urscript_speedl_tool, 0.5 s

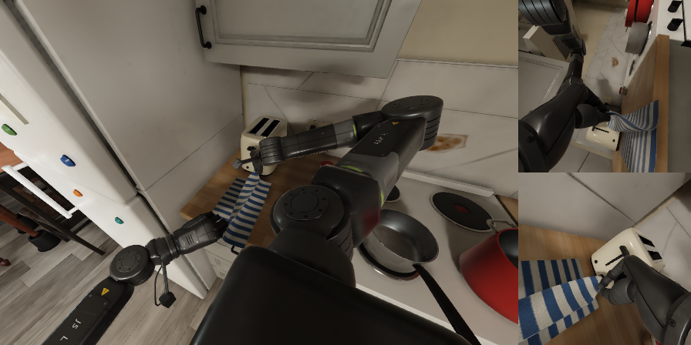R -3 457 516, 5 99 15, -34 -12 93, 0, tips 10 43 123, 20 48 125, 7 45 63, -10 43 56, -22 42 51. L -107 462 281, 36 55 76, -84 54 0, 0, tips 12 -44 125, 16 -54 126, 6 -45 63, -10 -43 56, -22 -42 51. Camera 563, 0 67 74, 100 0 0

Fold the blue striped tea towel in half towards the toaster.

speedl(in_tool([0.043, 0.044, 0.012, -0.07, -0.25, 0.23]), a=5) # right
rq_move(255) # right
set_thumb([0.000, 0.000, 0.000]) # right
set_index([0.000, 0.000, 0.000]) # right
set_middle([0.000, 0.000, 0.000]) # right
set_ring([0.000, 0.000, 0.000]) # right
set_little([0.000, 0.000, 0.000]) # right
speedl(in_tool([-0.027, 0.040, 0.003, -0.07, 0.02, -0.42]), a=5) # left
rq_move(255) # left
set_thumb([0.000, 0.000, 0.000]) # left
set_index([0.000, 0.000, 0.000]) # left
set_middle([0.000, 0.000, 0.000]) # left
set_ring([0.000, 0.000, 0.000]) # left
set_little([0.000, 0.000, 0.000]) # left
